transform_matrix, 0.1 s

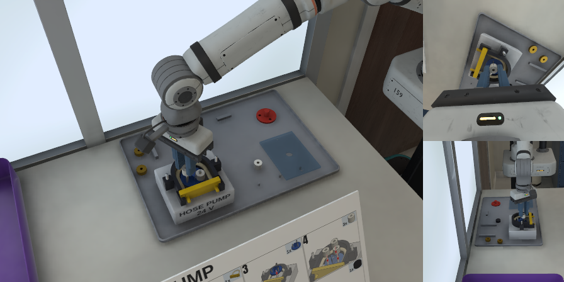R 764 -14 117, -1 0 -100, 48 -88 0, 17. Camera 927 492 794, -26 -60 -75, -91 41 -1
matrix: 0.876 0.482 -0.005 0.764 0.482 -0.876 -0.005 -0.014 -0.007 0.002 -1.000 0.117; gripper: 0.017

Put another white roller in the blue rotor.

matrix: 0.874 0.486 0.001 0.764 0.486 -0.874 0.002 -0.014 0.002 -0.002 -1.000 0.112; gripper: 0.012
